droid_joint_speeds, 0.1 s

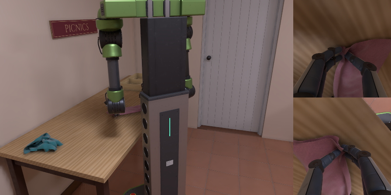R joints -23 -13 107 -18 -58 -150, 422 -109 18, 0 0 -100, -100 4 0, 5, tips 0 -12 146, 12 6 148, -12 13 148. L joints -17 -15 109 -15 -56 -156, 421 141 18, 0 0 -100, 100 4 0, 3, tips 0 14 146, 12 -8 148, -12 -5 148. Torso joints 708. Base. Camera -1133 547 726, 86 -37 -34, -41 -91 -3

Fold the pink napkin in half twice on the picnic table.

[0.00, 0.00, 0.00, 0.00, 0.00, 0.00, 1.00, 0.000, 0.048, -0.025, 0.000, -0.037, -0.020, 0.000, -0.041, -0.016, 0.00, 0.00, 0.00, 0.00, 0.00, 0.00, 1.00, 0.000, -0.021, -0.005, 0.000, 0.000, 0.000, 0.000, 0.000, 0.000, 0.000, 0.000, 0.000, 0.00]
